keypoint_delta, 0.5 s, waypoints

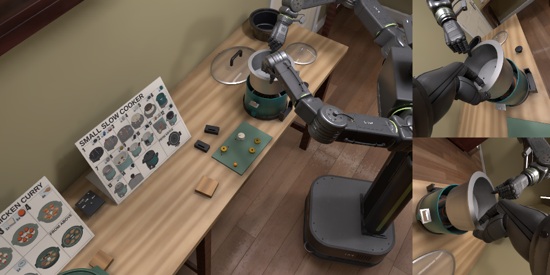R 267 1152 1324, -42 91 4, -11 0 -99, 4, tips 13 27 104, 14 49 105, 6 38 53, -9 36 47, -18 35 43. L 246 1150 1153, -8 100 1, -10 0 -99, 4, tips 15 -26 104, 15 -48 106, 6 -38 53, -9 -36 47, -18 -35 42. Base. Camera 1399, 0 80 60, 100 0 0

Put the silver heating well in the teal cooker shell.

R500505500500501497501501506t502513496i502485494m500499501r500500500l500500500 L500506500500500505500500496t503485495i501516493m500500500r500500500l500500500 B500500500
